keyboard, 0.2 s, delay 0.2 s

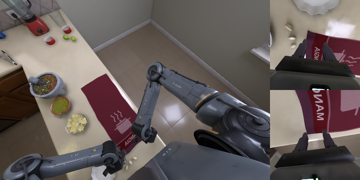R 77 778 -32, 0 100 0, -59 0 80, 50. L -97 779 -160, 0 100 0, -59 0 81, 54. Base. Camera 839, 0 93 36, 100 0 0

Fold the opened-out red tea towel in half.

L> r1 x4
